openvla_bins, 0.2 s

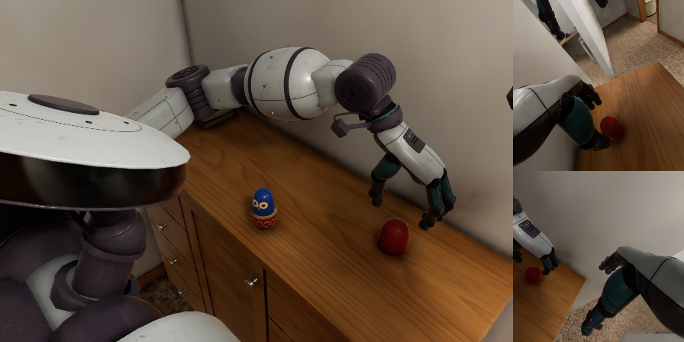R 381 59 452, 4 78 62, 72 -46 52, 119, tips 21 -13 152, 30 130 154, 6 130 155. L 279 71 695, 4 78 62, -83 -33 46, 72, tips 21 -12 153, 34 -104 154, 9 -104 155. Base. Camera 608, -4 -78 -62

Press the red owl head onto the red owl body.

128 128 128 128 128 128 255 128 128 128 128 128 128 128 128 128 128 128 128 128 128 128 156 128 128 128 128 128 128 128 128 128 128 128 128
